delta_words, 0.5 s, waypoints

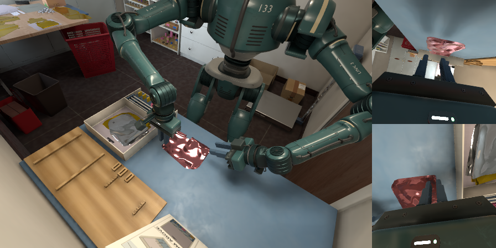R -36 535 405, 1 100 0, -80 1 60, 12. L 151 523 367, -67 54 51, -61 0 -79, 30. Base. Camera 1371, 6 74 67, 100 -8 0

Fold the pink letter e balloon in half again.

R right 3 down 1 away 4 ccw 16 open 26 L right 0 tipaway 0 B500500500
